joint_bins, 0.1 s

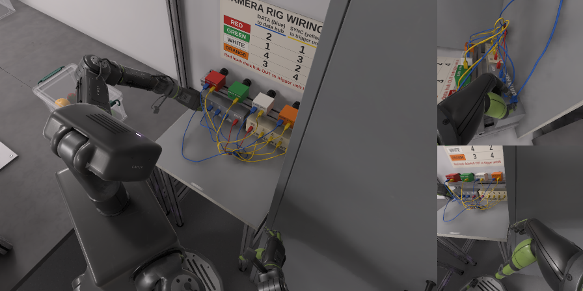R joints 59 82 -96 138 -143 21 -100, 312 -144 136, -14 61 -78, 98 22 0, 96, tips 15 -12 123, 21 106 124, 4 106 125, -13 107 122, -28 104 102. L joints 89 77 -132 78 5 24 23, 482 507 52, 56 24 -80, -39 92 0, 3, tips 14 -35 124, 16 -60 125, 6 -45 63, -10 -43 56, -22 -42 51. Torso joints 468. Base. Camera 61 -356 1085, 30 50 -81, 85 -53 -1

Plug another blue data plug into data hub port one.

128 128 128 128 128 128 128 255 128 128 128 128 128 128 128 128 128 128 128 128 128 128 128 129 128 128 129 128 124 130 0 128 128 128 128 128 128 128 128 128 128 128 128 128 128 128 128 128 128 128
